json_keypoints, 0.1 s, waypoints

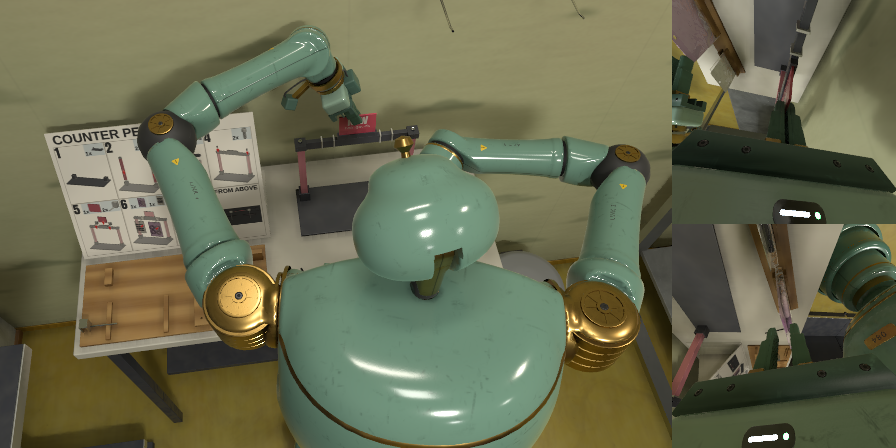R 346 5 174, -20 31 -93, -86 -51 1, 18. L 541 103 278, 8 -42 -91, 98 20 0, 2. Base. Camera -277 90 1232, 51 3 -86, 6 -100 0
{"right": {"points": [369.1, -32.7, 285.1, 361.7, 14.5, 173.4, 329.5, -4.8, 173.7]}, "left": {"points": [530.7, 152.7, 386.6, 551.5, 105.0, 277.9, 529.9, 100.7, 277.9]}, "base": [0.0, 0.0, 0.000]}

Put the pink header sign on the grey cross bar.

{"right": {"points": [368.2, -33.0, 285.4, 361.2, 13.8, 173.6, 329.0, -5.5, 173.8]}, "left": {"points": [530.0, 152.1, 383.2, 550.4, 104.5, 274.4, 530.3, 100.5, 274.3]}, "base": [-0.1, 0.1, 0.000]}
